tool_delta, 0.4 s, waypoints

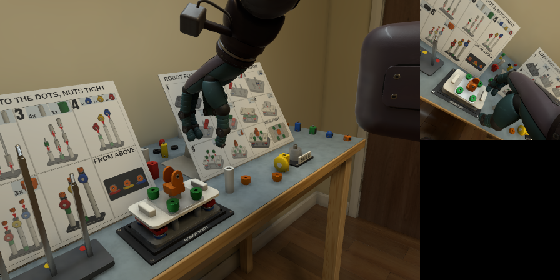R -13 141 450, 0 100 0, -68 0 73, 47, tips 15 16 124, 24 77 126, 6 77 126, -10 40 66, -21 39 59. Base. Camera 329, -2 31 95, 100 6 0

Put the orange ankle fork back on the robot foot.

done
